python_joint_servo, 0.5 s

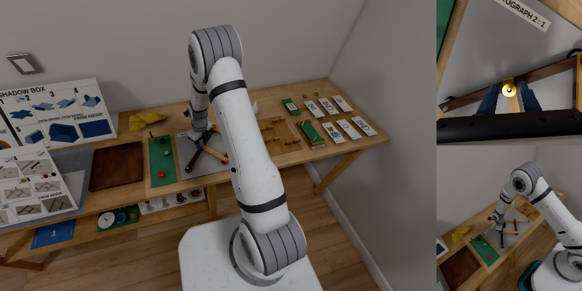R joints -8 47 107 0 25 -26, 571 72 53, 2 0 -100, 57 -82 1, 38. Torso joints 580. Base. Head -14 53. Camera -4 132 803, 58 -14 -80, -24 -97 0
arm.servo_j([-0.140, 0.824, 1.873, -0.005, 0.428, -0.461])
arm.gripper.move(0.038)
torso.move(0.580)
base.move(0.000, 0.000, 0.000)
head.move(-0.243, 0.925)

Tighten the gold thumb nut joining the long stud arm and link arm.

arm.gripper.move(0.026)
